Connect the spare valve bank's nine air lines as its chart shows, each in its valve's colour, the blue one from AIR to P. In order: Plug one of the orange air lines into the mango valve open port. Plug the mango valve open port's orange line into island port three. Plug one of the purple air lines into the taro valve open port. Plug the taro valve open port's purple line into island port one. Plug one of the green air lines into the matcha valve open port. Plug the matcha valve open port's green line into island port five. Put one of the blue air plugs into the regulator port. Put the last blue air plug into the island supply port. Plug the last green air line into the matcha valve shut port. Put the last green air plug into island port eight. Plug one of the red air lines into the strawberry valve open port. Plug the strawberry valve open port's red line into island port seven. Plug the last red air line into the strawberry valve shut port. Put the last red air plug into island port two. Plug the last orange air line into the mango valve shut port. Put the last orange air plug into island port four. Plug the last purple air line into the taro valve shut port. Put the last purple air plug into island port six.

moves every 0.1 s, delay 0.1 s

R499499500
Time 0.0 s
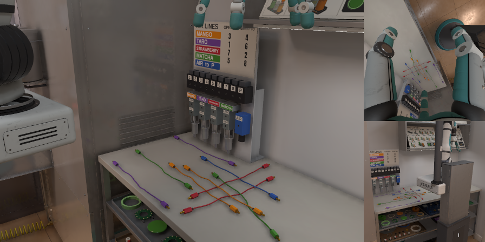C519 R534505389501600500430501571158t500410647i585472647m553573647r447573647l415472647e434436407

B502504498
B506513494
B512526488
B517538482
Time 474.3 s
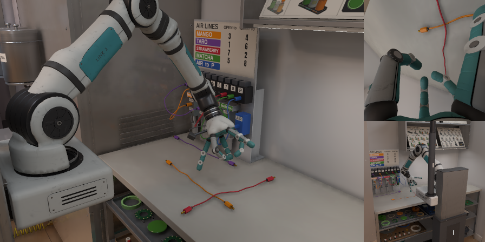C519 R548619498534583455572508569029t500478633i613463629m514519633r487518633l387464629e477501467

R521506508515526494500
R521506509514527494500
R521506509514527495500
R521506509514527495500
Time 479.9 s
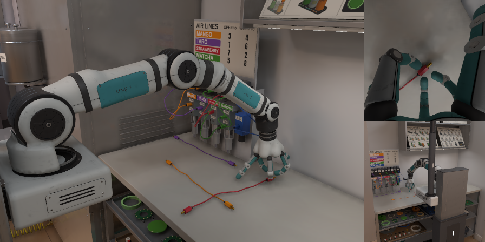C519 R586644520515599505541499409030t500477633i613463629m514519633r486519633l387463629e502537464

R497487494
R498482497
R497479498
R496478498
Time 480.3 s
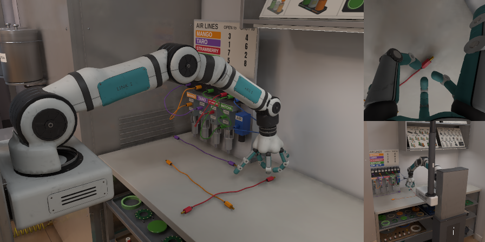C519 R583639519510599503538499408030t500477633i613463629m514519633r486519633l387463629e501534464

R494479498
R487486496500507504500
R480494493499511504500
R476498491499512504500
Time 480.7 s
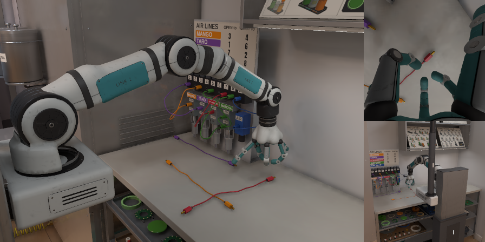C519 R580632518507600502533500406030t500477633i613463629m514519633r486519633l387463629e500528463

R476499492500512503500
R476499492500512502500
R476498492499511502500
R476498492499511502500
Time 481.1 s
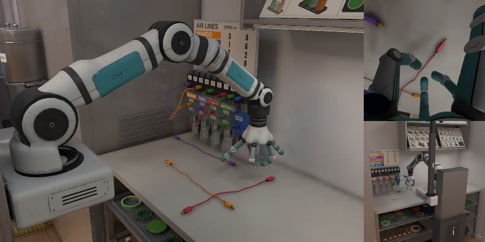C519 R570632515503600501516500401030t500477633i613463629m514519633r486519633l387463629e496519462

R477499492500512501500
R477499492500512501500
R478499492499510502500
R486499495499506502500
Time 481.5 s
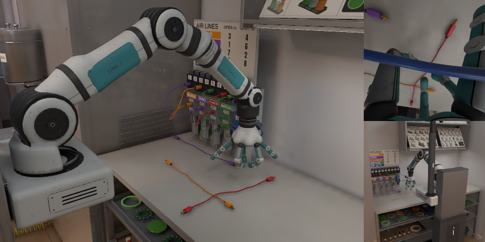C519 R560631512502600500498500400030t500477633i613463629m514519633r486519633l387463629e492511461

hold
hold
R500499498
hold
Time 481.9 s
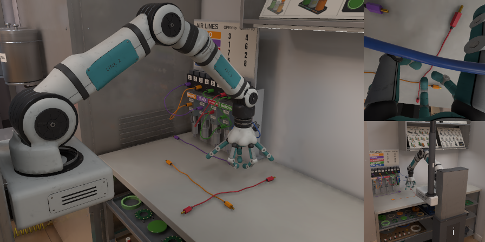C519 R556631511500600499493499400030t500477633i613463629m514519633r486519633l387463629e491509461

R498499499501501500500
R491500499501503499500
R482500499500506499500
R478500500500507500500
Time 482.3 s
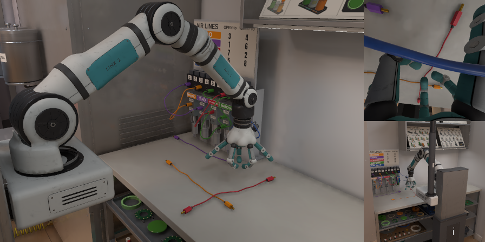C519 R554632511501600499489499401030t500477633i613463629m514519633r486519633l387463629e489507461

R478500500500508500500
R478500500500508500500
R478500500500507500500
R480500504500506501500
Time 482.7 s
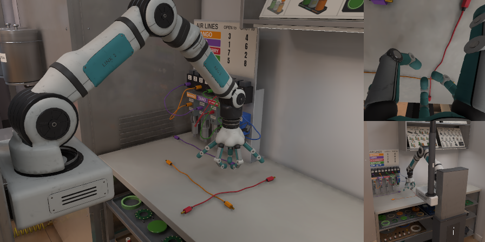C519 R544632512501600499477499403030t500477633i613463629m514519633r486519633l387463629e484503462

R481500509500505501500
R482500511500505500500
R481500511500505500500
R481500511500504500500
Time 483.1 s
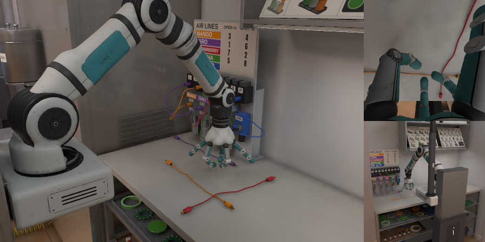C519 R537633516500600499471499404030t500477633i613463629m514519633r486519633l387463629e482502463

R483499510500504500500
R490499506
hold
hold
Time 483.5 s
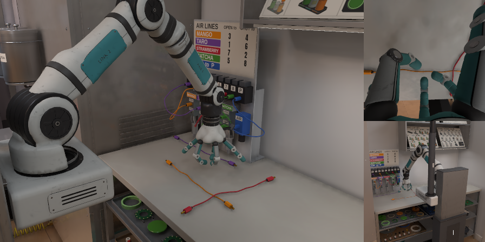C519 R530633520500600498465499406030t500477633i613463629m514519633r486519633l387463629e478501466

hold
R492496489499496502500t500501500m499499500r501499500
R483493478497492504500
R476489469496485506500
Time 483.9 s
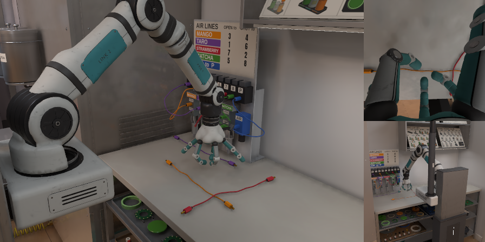C519 R529632519499600498467497405030t500477633i613463629m513518633r486519633l387463629e478500465

R473488465497478506500
R479491469499473505500
R486495477501471504500
R491498482502470503500
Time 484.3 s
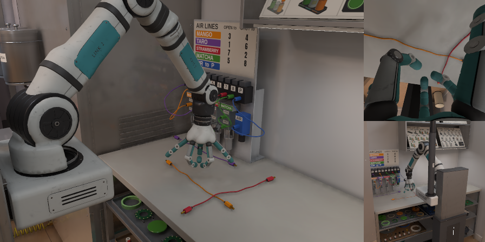C519 R518628505493599492498492400028t500478633i613463629m513518633r487518633l387463629e474492459

R493499484502469502500
R494499485503469502500
R495499487503470502500
R496500487503470502500
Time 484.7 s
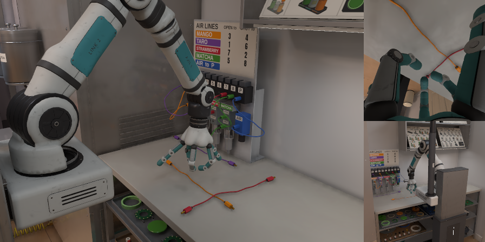C519 R515628498493600493544497410028t500478633i613463629m513518633r487518633l387463629e472488456

R496500488503469502500
R496499488503469501500
R497500489503470501500
R498500489503470501500
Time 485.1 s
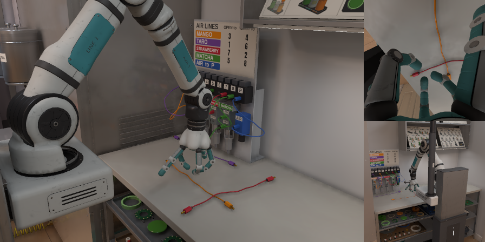C519 R513628494494600494580501440028t500478633i613463629m513518633r487518633l387463629e471486453

R498500489503470501500
R497500489503470501500
R497501490503469500500
R498501490503469500500
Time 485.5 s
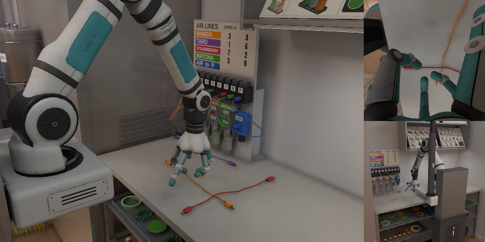C519 R512629489495600496598504481028t500478633i613463629m513518633r487518633l387463629e470485450

R499500490502470500500
R499501490502470500500
R498501490502469501500
R498501490502469501500
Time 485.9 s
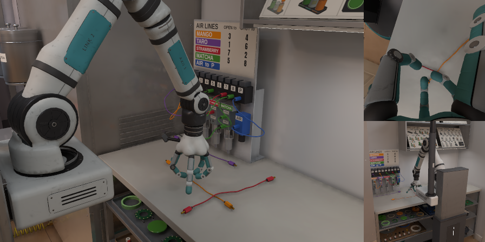C519 R512629486496600498596504528028t500478633i613463629m513518633r487518633l387463629e470483448

R499500490502470500500
R499501490502470500500
R498501490502470500500
R498500491502470500500
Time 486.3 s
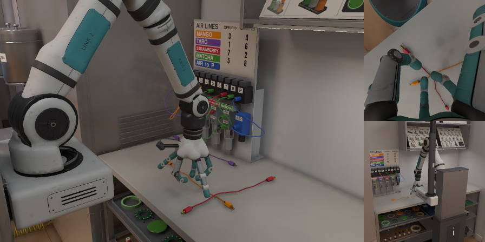C519 R511630481496600499569503572028t500478633i613463629m513518633r487518633l387463629e470482446

R498500491501469499500
R498501490501469499500
R498501490501470500500
R499501490501470500500
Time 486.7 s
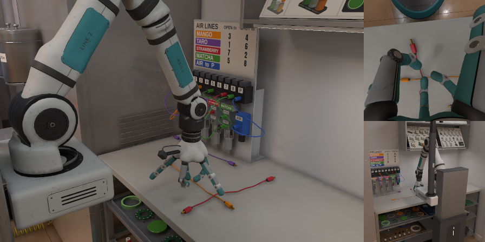C519 R510631478497600500534501594028t500478633i613463629m513518633r487518633l387463629e470482445

R499501490501470500500
R498501490501470499500
R498501490501470499500
R498501490501470500500
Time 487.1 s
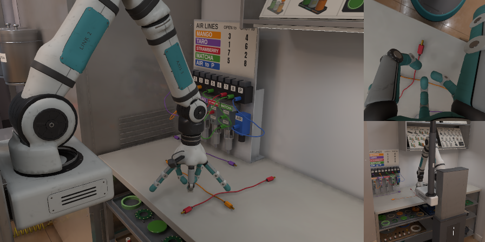C519 R510632474498600500489500599028t500478633i613463629m513518633r487518633l387463629e470481443

R499500491501470500500
R499500492501473499500
R498500492500477499500
R498501493500482499500
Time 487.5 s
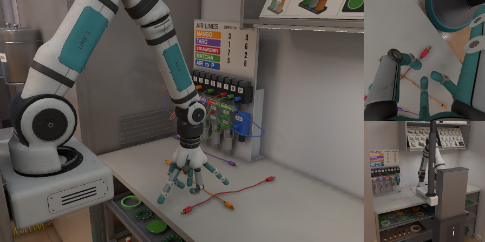C519 R510632471498600501447499585028t500478633i613463629m513518633r487518633l387463629e470480442

R499500495500487500500
R500500497500493500500
hold
R499499499
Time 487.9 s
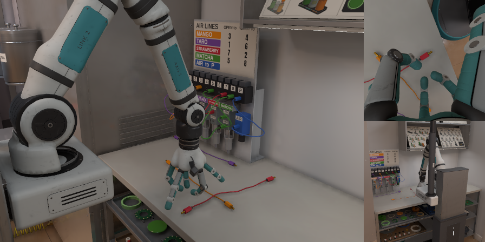C519 R509632469499600500431499572028t500478633i613463629m513518633r487518633l387463629e470480441

hold
hold
hold
R500514499
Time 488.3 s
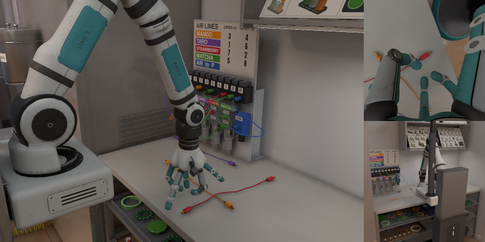C519 R509632469499600500431499572028t500478633i613463629m513518633r487518633l387463629e470480441

R500529498500501500500
R500535498500502500500
R500533498
R499523498
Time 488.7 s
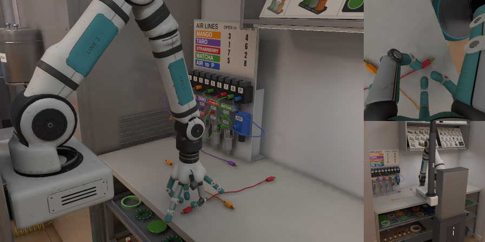C519 R509645469499600500432499573028t500478633i613463629m513518633r487518633l387463629e477487446

R499512499
R500504499
R500501499
hold
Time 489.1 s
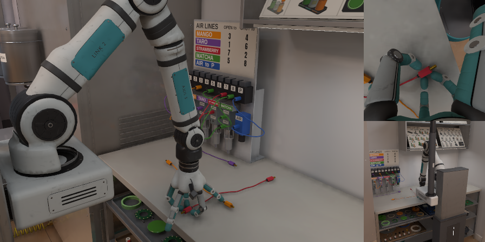C519 R509650469499600500432499573028t500478633i613463629m513518633r487518633l387463629e482491449

hold
Rt500501500m499498500r501498500
Rt500505500m497496500r503496500
Rm497496500r503496500
Rt500505500m497496500r503496500
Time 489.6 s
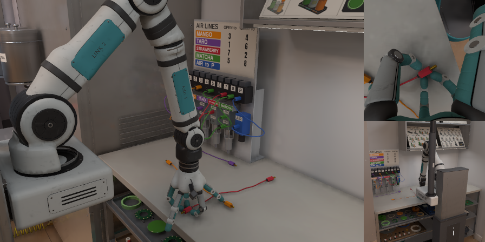C519 R509650469499600500432499573024t500480633i613463629m512516633r488516633l387463629e482491449

Rt500505500m497496500r503496500
Rt500505500m497496500r503496500
Rt500503497m498497497r503497497l501500501
Rt500512491i496502504m493490491r507490491l505501505
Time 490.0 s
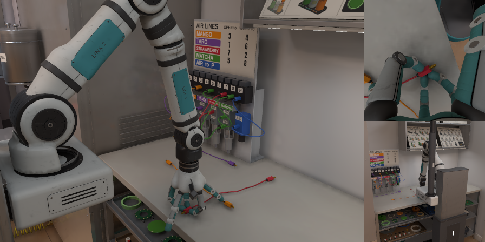C519 R509650469499600500432499573015t500485633i613463629m509512634r491513634l387463629e481491449

Rt500515488i494502505m491487489r509487489l506502505
Rt500512491i494502505m494490492r506490492l506502505
R499499499i494502505l506502505
R499496499t500512491i494502505m493489491r506489491l506502505
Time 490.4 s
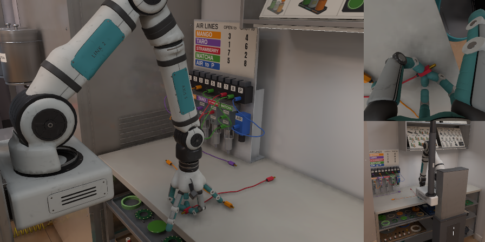C519 R509650469499600500432499573011t500486632i607465634m507511632r493511632l392465633e481491449

R500492499500501500500t500513490i494502505r507489490l506502505
R499489498500506500500m493488490r507488490l505502504
R498488496501511500500
R499487496501514500500t500514489i500500499m492487489r508488489
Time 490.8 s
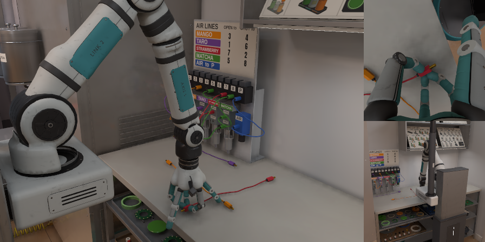C519 R509647469499600500435499576011t500487632i601467639m507511633r493512633l398467638e480489448

R498488496500513500500
R499493497499508500500t500515488i499500500m492487488r508487488
Rt500515487i495502503m491486487r508486487l501500500
R500499499
